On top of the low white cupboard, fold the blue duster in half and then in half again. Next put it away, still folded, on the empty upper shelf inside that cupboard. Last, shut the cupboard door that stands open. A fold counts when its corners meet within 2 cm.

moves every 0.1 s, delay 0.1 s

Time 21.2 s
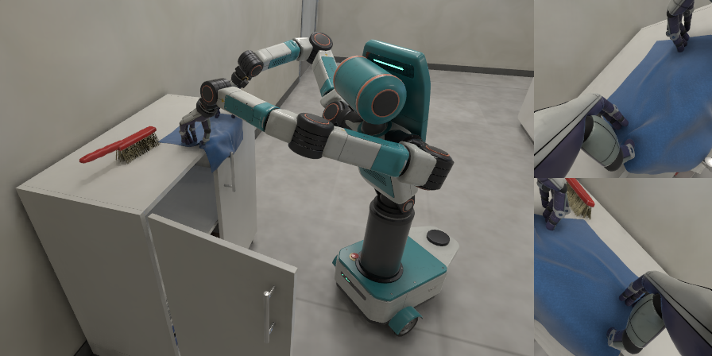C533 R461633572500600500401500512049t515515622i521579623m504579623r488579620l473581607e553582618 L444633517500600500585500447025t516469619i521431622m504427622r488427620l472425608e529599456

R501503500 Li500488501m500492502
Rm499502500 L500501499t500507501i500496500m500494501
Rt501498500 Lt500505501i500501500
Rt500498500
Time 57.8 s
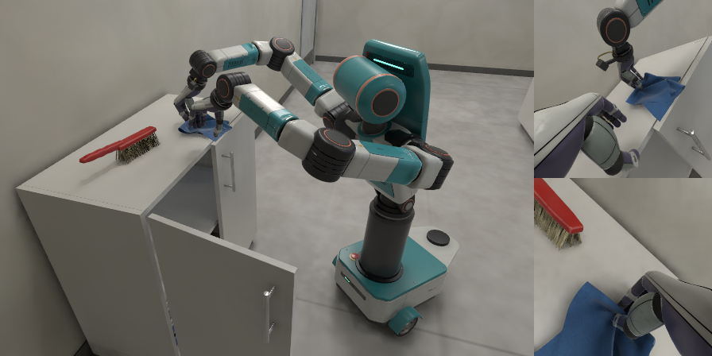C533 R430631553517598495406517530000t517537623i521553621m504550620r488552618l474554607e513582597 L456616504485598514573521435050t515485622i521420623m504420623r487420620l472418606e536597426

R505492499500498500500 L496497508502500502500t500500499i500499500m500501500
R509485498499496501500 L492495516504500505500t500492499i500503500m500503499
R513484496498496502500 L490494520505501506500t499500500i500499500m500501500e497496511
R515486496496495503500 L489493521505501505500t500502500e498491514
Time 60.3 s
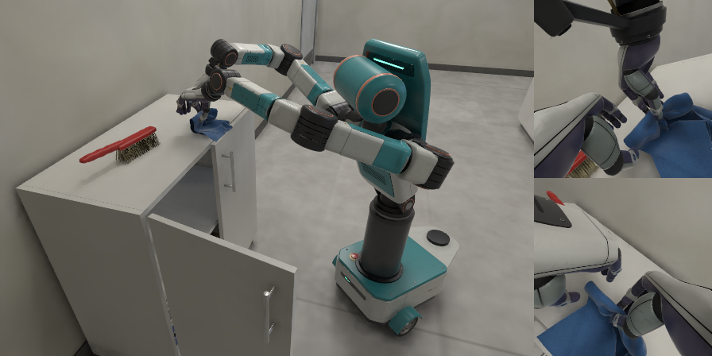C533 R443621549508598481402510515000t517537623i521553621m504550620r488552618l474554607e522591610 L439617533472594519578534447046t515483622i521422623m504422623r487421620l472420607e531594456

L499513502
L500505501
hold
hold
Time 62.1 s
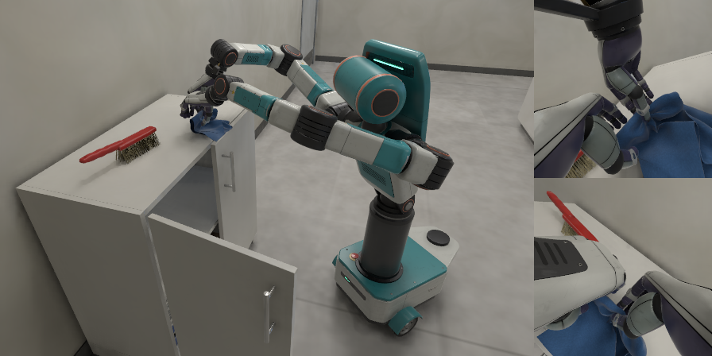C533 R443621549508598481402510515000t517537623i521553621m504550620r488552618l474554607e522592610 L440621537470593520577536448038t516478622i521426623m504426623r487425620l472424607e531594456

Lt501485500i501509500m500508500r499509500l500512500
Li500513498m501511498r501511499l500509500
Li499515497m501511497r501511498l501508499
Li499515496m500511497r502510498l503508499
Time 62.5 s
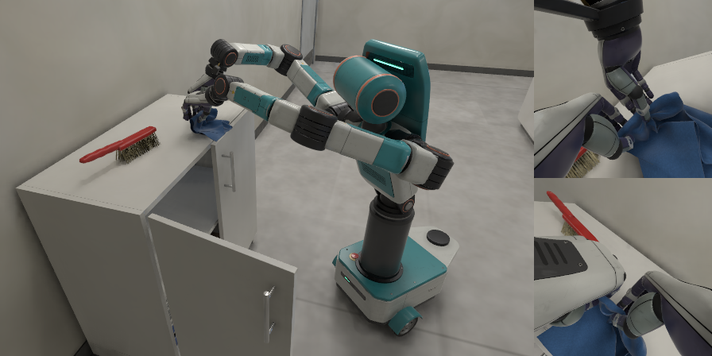C533 R443621549508598481402510515000t517537623i521553621m504550620r488552618l474554607e522592610 L440621537470593520577536448008t517461623i522438622m504437623r486437620l471439608e531594456

Li499511496m500510497r501510498l503506499
Lm500508498
Li499506498
hold
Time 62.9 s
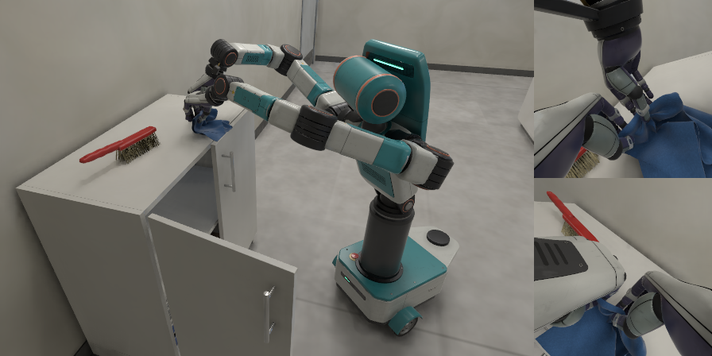C533 R443621549508598481402510515000t518537623i521553621m504550620r488552618l474554607e522592610 L440621537470593520577536448001t517463623i521447620m504448620r488448618l474446607e531594456

hold
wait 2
Rt497501499i500504501m500507503r500505502l498505501
Rt497497499i500509502m500510503r500509502l499506501
Rt497493499i500513503m500512503r500511501l499509501
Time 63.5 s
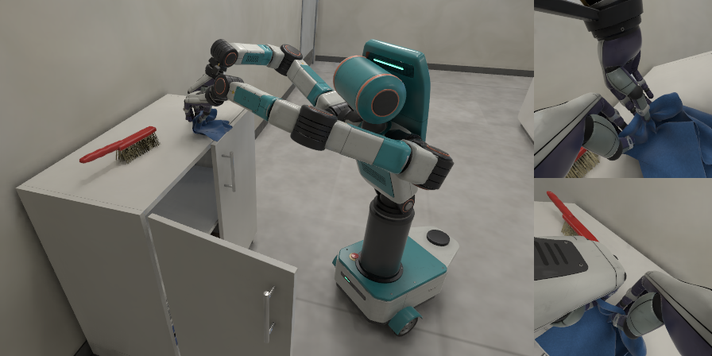C533 R443621549508598481402510515002t516538622i521555621m504554621r488555619l473557607e522592610 L440621537470593520577536448000t517464623i521448620m504449620r488448618l474446607e531594456

Rt499490499i500511501m500511501r500511500l499511500
Rt500489500i500510500m500511500r500511500l499512500
Rt500489500i500509500m500511500r500510500l500511499
Rt500491500i500508499m500510500r500509500l501508499
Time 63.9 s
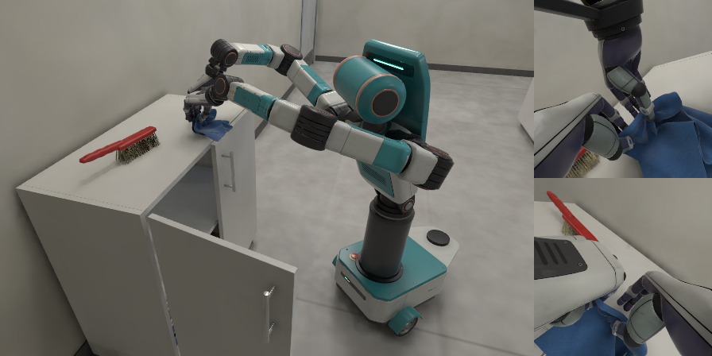C533 R443621549508598481402510515028t515527622i521570624m504568623r488569619l472570608e522592610 L440621537470593520577536448000t517464623i521448620m504449620r488448618l474446607e531594456

Rt500494500i500505499m500506500r500506500l500507499
hold
hold
hold
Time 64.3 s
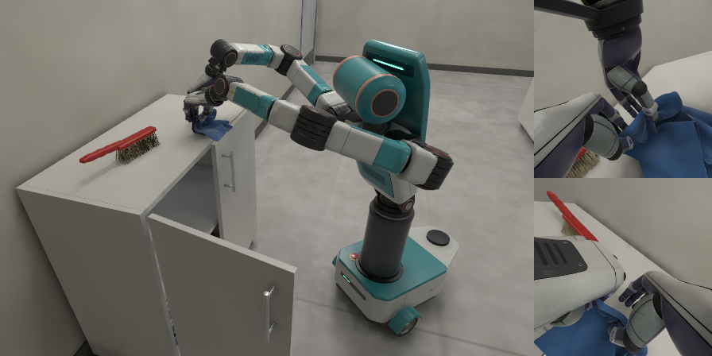C533 R443621549508598481402511515042t515519622i521576623m504576623r488576619l472578607e522592610 L440621537470593520577536448000t517464623i521448620m504449620r488448618l474446607e531594456

hold
R500499500
R501498499 L500499499
R502498499
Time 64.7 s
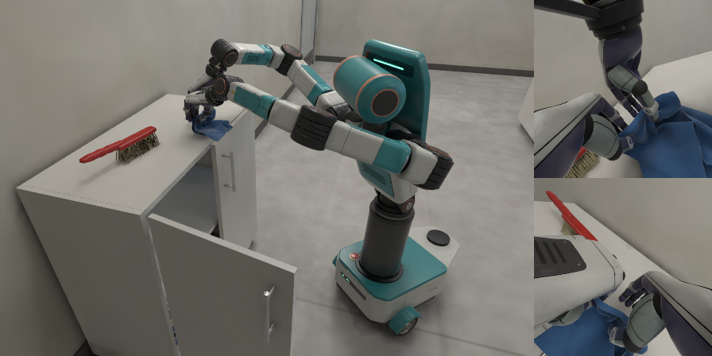C533 R443621549508598481402510515042t515519622i521576623m504576623r488576619l472578607e523592610 L440621537470593520577536448000t517464623i521448620m504449620r488448618l474446607e531594457

R505500503500503501500
R508502508500507502500
R509502511501509502500
R510502511501509502500
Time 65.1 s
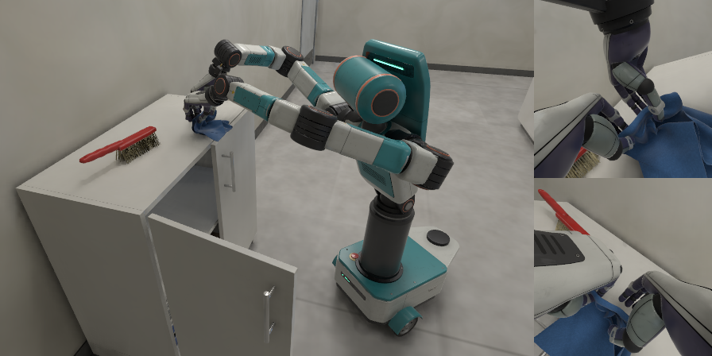C533 R445621551504598481403509522042t515519622i521576623m504576623r488576619l472579607e524593612 L440621537470593520577536448000t517464623i521448620m504449620r488448618l474446607e531594456

R510503511501509502500
R509503511501509502500
R509502509501508502500
R508502508501507502500
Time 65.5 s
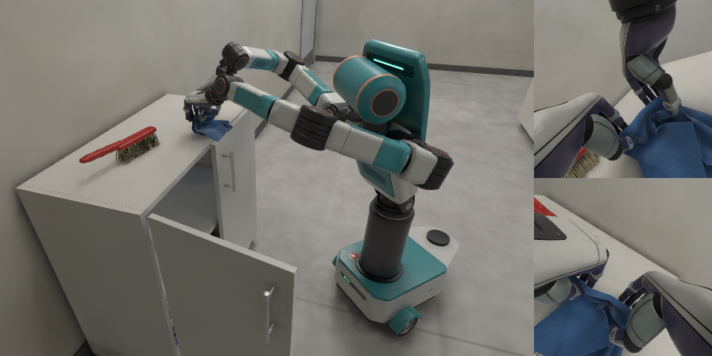C533 R449623556498598482407505535042t515519622i521576623m504576623r488576619l472579607e525599615 L440621537470593520577536448000t517464623i521448620m504449620r488448618l474446607e531594457

R504501505
hold
hold
Rt501508500i500493500m500493500r500493500l500494501
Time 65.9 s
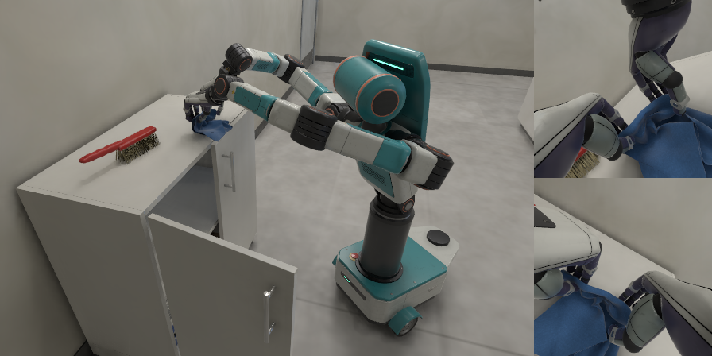C533 R450623558496598483408503540042t515519622i521576623m504576623r488576619l472579607e526602617 L440621537470593520577536448000t517464623i521448620m504449620r488448618l474446607e531594457

Rt502517501i501493500m499493501r498494502l498490501
Rt502517501i501493500m499493501r498493501l500486501
Rt502513500i501492500m500492500r499492500l500488500
Ri500492499m501490499r501490499l501489499
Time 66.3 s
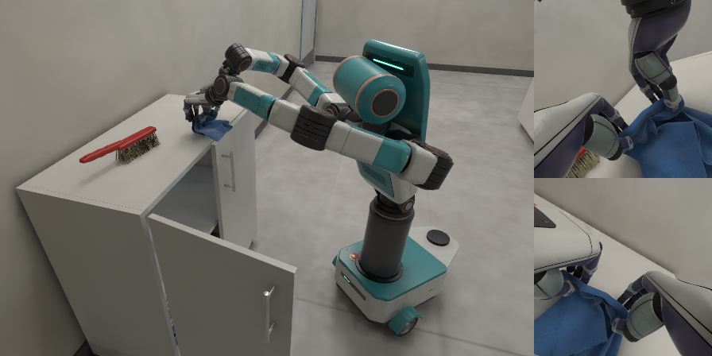C533 R450623557496598483408503539019t517535623i522568623m503568624r486569621l471566608e526602617 L440621537470593520577536448000t517464623i521448620m504449620r488448618l474446607e531594457

Ri499490498m501490498r501490498l503489499
R501500500i499488497m501489497r502490498
Rm500490497r501491498
Ri499491498
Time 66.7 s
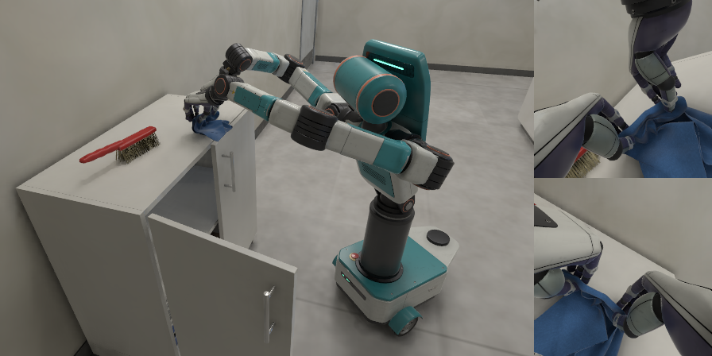C533 R451623557496598483408503540002t517539622i521555621m504555621r488556618l474554607e526602616 L440621537470593520577536448000t517464623i521448620m504449620r488448618l474446607e531594457

R500499501
hold
R500500499i500499499 L501499499
R501500499i501500500
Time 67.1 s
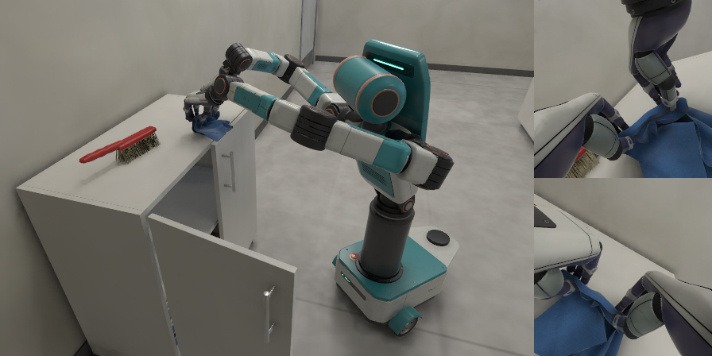C533 R450623558496598483408503540000t517536623i521552620m504551620r488552618l474554607e526602617 L440621537470593520577536448000t517464623i521448620m504449620r488448618l474446607e531594457

hold
L500500500
R500497500 L501498500
R502489499501497500500 L503490499501499500500
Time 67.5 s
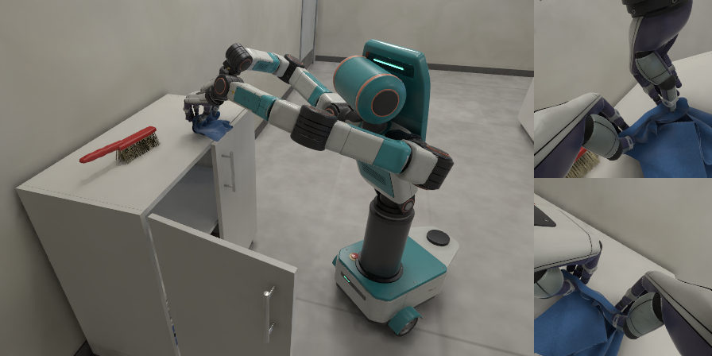C533 R450623558496598483408503540000t517536623i522553620m504551620r488552618l474554607e526602617 L440621537470593520577536448000t517464623i521448620m504449620r488448618l474446607e531594456

R504480499502494501500 L506481498501499501500
R506475498502493501500 L509477497
R507474498502493501500 L510476497500499501500
R510474498502493501500 L512475496500499500500
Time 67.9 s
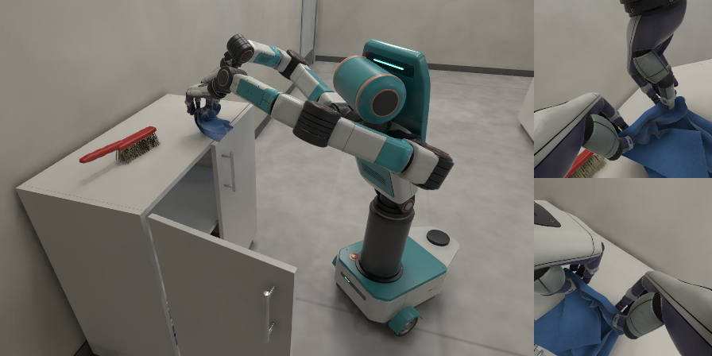C533 R452615557497599485405502532000t518537623i522553620m504551620r488552618l474554607e527598616 L443613536469593520578537449000t517464623i521448620m504449620r488448618l474446607e532591455

R514474497502493501500 L516476496499499498500
R519475495502493502500 L521477495498499496500e511479495
R524476494502493503500 L525477494496499494500
R527479493503493503500 L529479493495499492500
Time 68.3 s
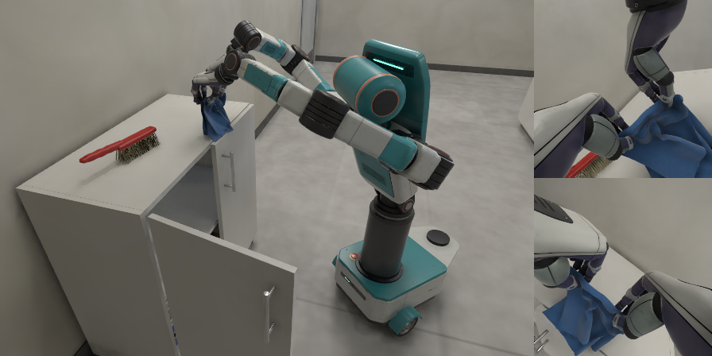C533 R459604555496599488402498521000t518537623i522553621m504551620r488552618l474554607e530593616 L451603534472594518580533450000t517464624i521448620m504449620r488448618l474446607e536583452

R528483493503494503500 L530484492495499491500
R532490492502497503500 L531491492495500492500
R534497492500499503500e505507505 L532497492495500493500
R531505491500500503500e501511505 L530504492496500493500
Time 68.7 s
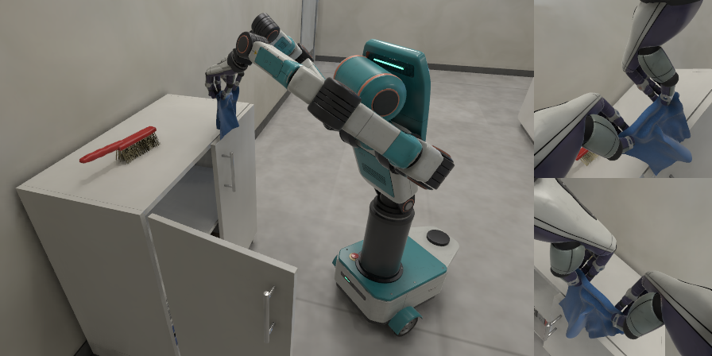C533 R472598552491599491401492514000t518537623i522553621m504551620r488552618l474554607e534592617 L465598530483598510583519448000t517464624i521448620m504449620r488448618l474446607e541576449

R527511492 L527511493497500494500
R520517494500500501500 L520517495498500496500
R513522496 L512521497498500497500e502500492
R507524498 L505523499e500502495
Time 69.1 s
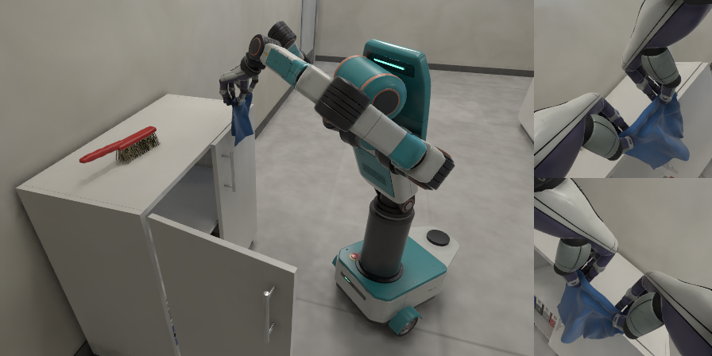C533 R482604549488599490402490515000t518537623i522553621m504551620r488552618l474553607e534598619 L475604527490599506584512447000t517464624i521448620m504449620r488448618l474446607e544573442

R504521499 L503520499e499503496
R502512499 L502511500
hold
hold
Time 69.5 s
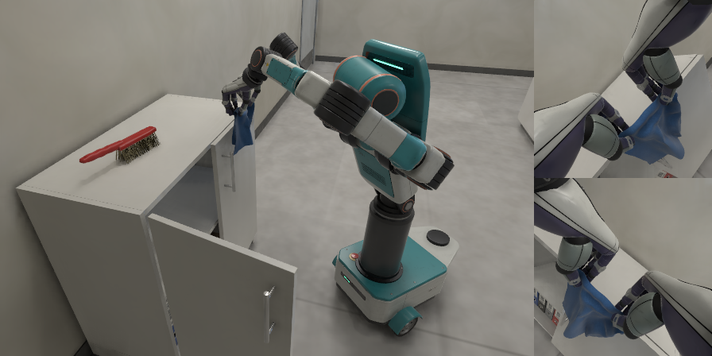C533 R484611548489599490402490514000t518537623i522553621m504551620r488552618l474553607e529608620 L476611526491599506584511447000t517464624i521448620m504449620r488448618l474446607e544574439

L501499501
hold
R500500499
hold
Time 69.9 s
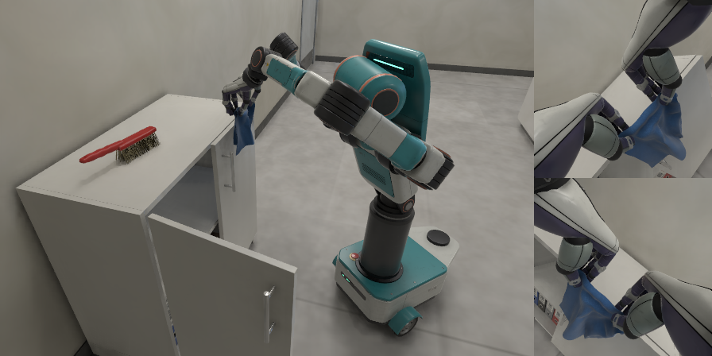C533 R484611548489599490401490514000t518537623i522553621m504551620r488552618l474553607e529608620 L477611527491599506584511447000t517464624i521448620m504449620r488448618l474446607e543574440

hold
hold
hold
L501499502
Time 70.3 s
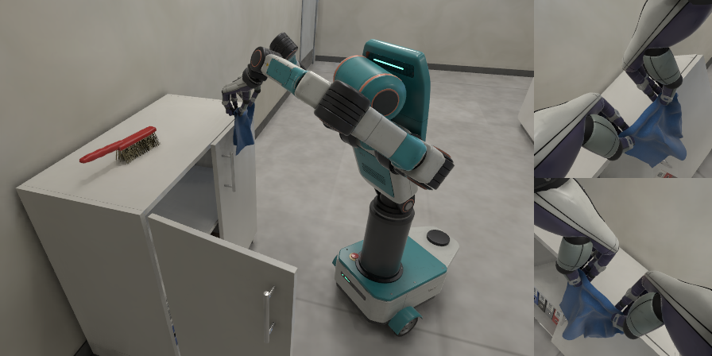C533 R484611548489599490401490514000t518537623i522553621m504551620r488552618l474553607e529607620 L476611526491599506584511447000t517464624i521448620m504449620r488448618l474446607e543574439

hold
hold
hold
hold
R501500501 L500500499
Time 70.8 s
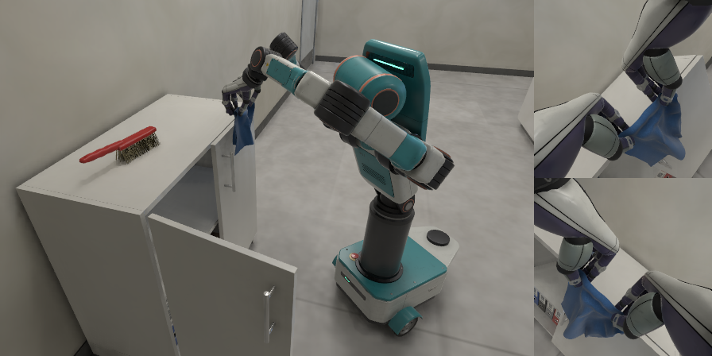C533 R484611548489599490401490514000t518537623i522553621m504551620r488552618l474553607e529608620 L477611527491599506584511447000t517464624i521448620m504449620r488448618l474446607e543574440

R501500502
L500499498
R501499502 L500499498
R501499502
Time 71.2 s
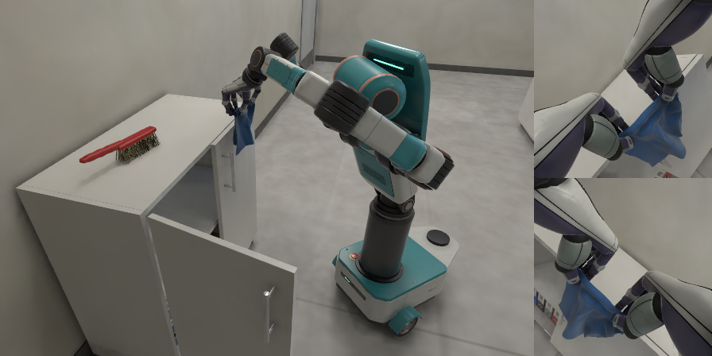C533 R484611549488599490402490514000t518537623i522553621m504551620r488552618l474553607e529608620 L476611526491599506584511447001t517464624i521448620m504449620r488448618l474446607e543574440

R501500502 L499499498
R501500502501500500500
L500500499
hold
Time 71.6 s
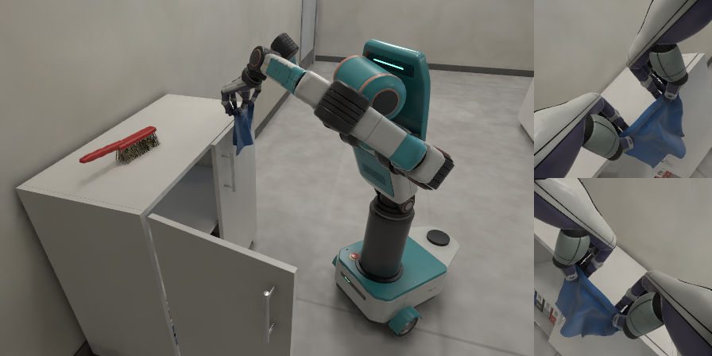C533 R484611549488599491402489514000t518537623i522553621m504551620r488552618l474553607e529609620 L476611526491599505585510448001t517464624i521448620m504449620r488448618l474446607e543574440

hold
hold
hold
R500499500
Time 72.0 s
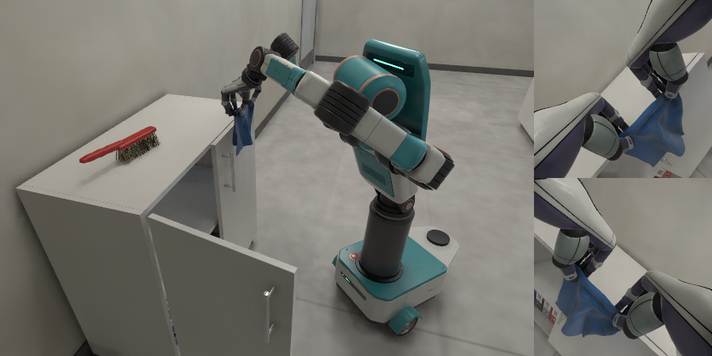C533 R484611549488599492402489514000t518537623i522553621m504551620r488552618l474553607e529609620 L476611525491599505585510448001t517464624i521448620m504449620r488448618l474446607e544574440

L500500500
hold
hold
hold
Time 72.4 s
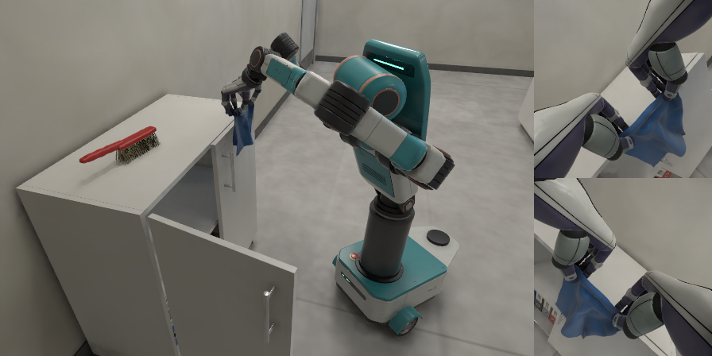C533 R484611549488599492402489514000t518537623i522553621m504551620r488552618l474553607e529608620 L476611525491599505585510448001t517464624i521448620m504449620r488448618l474446607e544574440

hold
L501499499
hold
hold
hold
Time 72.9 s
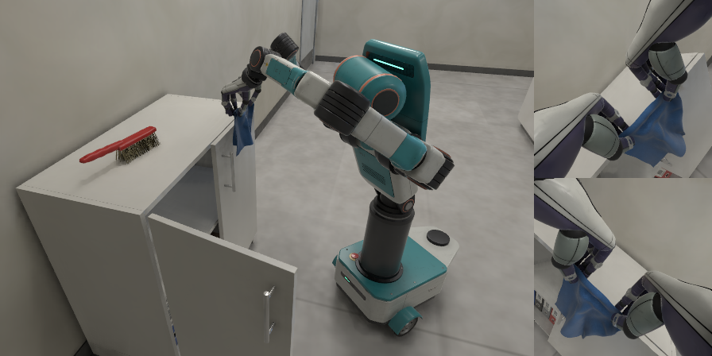C533 R484611549488599492402489514000t518537623i522553621m504551620r488552618l474553607e529608620 L476611525491599505585510448001t517464624i521448620m504449620r488448618l474446607e543574439

hold
hold
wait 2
R489500502 L489499502500500501500
R477500504500500499500 L478500504501500502500
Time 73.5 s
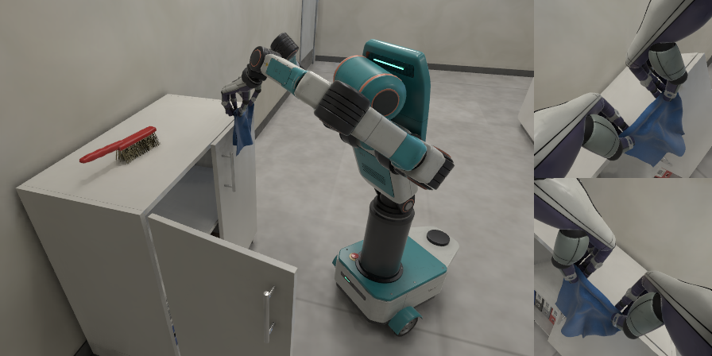C533 R484611549488599492402489514000t518537623i522553621m504551620r488552618l474553607e529608620 L476611525491599505585510448001t517464624i521448620m504449620r488448618l474446607e543574439

R471502506501500497500 L472502505502500504500
R471502505501500496500 L472503505504500506500
R470505506501500497500 L473506505505500508500
R470508506501500497500 L473509505505500509500e493510504
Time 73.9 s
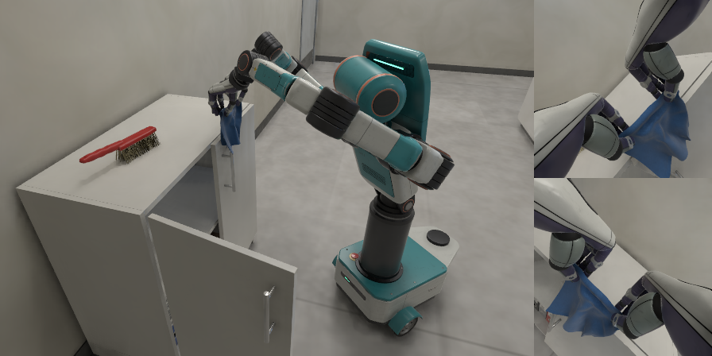C533 R471612552493600493401494514000t518537623i522553621m504551620r488552618l474553607e529605619 L463612528485598510584518448000t517464624i521448620m504449620r488448618l474446607e539579444

R471510506500500497500 L473510505505500509500e494511503
R473511506500500498500 L475511505505500509500
R473513506501500498500 L475513505505500508500e490521501
R474513506501500498500 L476513505505500508500e489524501
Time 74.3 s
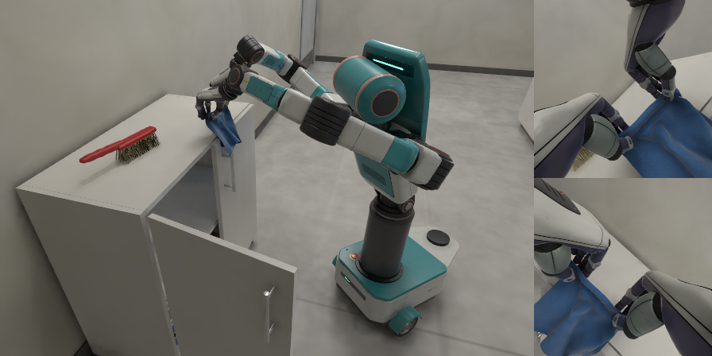C533 R459617555498600494401499514000t518537623i522553621m504551620r488552618l474553607e527603618 L451617531472595517580532450000t517464624i521448620m504449620r488448618l474446607e536585446

R476514505500500498500 L478514505505500508500e491521502
R477514506500499497500e497500499 L479515505505500508500e491522502
R478514505500499497500 L480515504505500508500e490528501
R480513505501500498500 L482514505504500507500e491529503
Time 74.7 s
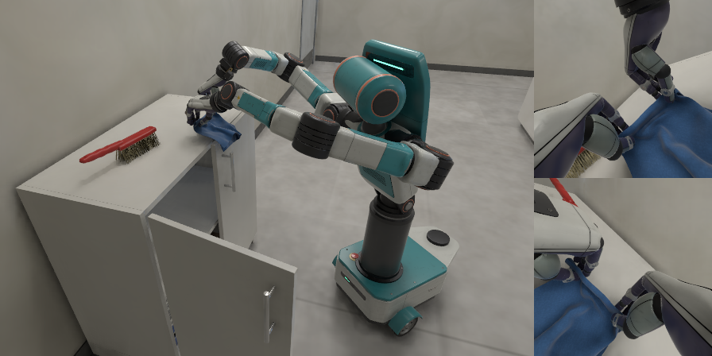C533 R448624557503600494401504513000t518537623i522553621m504551620r488552618l474553607e525601616 L441624533462589524576545453001t517464624i521448620m504449620r488448618l474446607e531595447

R482511505501500498500 L484512505504500506500e492527505
R483510505500500498500 L484510505504499506500e494524506
R483508504500500498500 L484508504503499505500e496517509
R485505505 L485505505502500505500e498512510
